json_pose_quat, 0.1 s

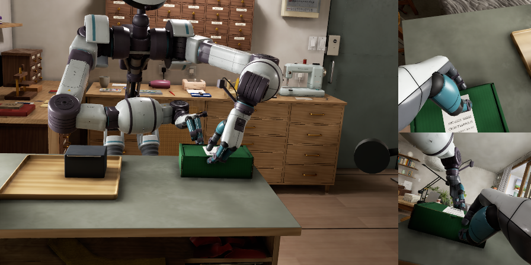R 685 139 920, 71 15 -69, 70 -24 67, 3, tips 21 41 153, 24 75 155, 9 54 93. L 853 125 943, -57 -36 -74, -81 13 57, 16, tips 21 -33 153, 23 -84 155, 9 -54 93. Base. Camera 2190 -319 1361, -93 28 -24, 27 96 6
{"right": {"position": [0.685, 0.139, 0.920], "rotation": [0.185, 0.707, 0.586, 0.350], "gripper": 0.003, "thumb": [0.021, 0.041, 0.153], "index": [0.024, 0.075, 0.155], "middle": [0.009, 0.054, 0.093]}, "left": {"position": [0.853, 0.125, 0.943], "rotation": [0.353, 0.656, -0.662, -0.081], "gripper": 0.016, "thumb": [0.021, -0.033, 0.153], "index": [0.023, -0.084, 0.155], "middle": [0.009, -0.054, 0.093]}, "base": [0.000, 0.000, 0.000]}

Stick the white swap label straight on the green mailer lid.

{"right": {"position": [0.683, 0.138, 0.920], "rotation": [0.185, 0.707, 0.586, 0.349], "gripper": 0.006, "thumb": [0.021, 0.041, 0.154], "index": [0.023, 0.081, 0.156]}, "left": {"position": [0.854, 0.124, 0.943], "rotation": [0.354, 0.655, -0.662, -0.083], "thumb": [0.021, -0.029, 0.153], "index": [0.023, -0.082, 0.154]}}
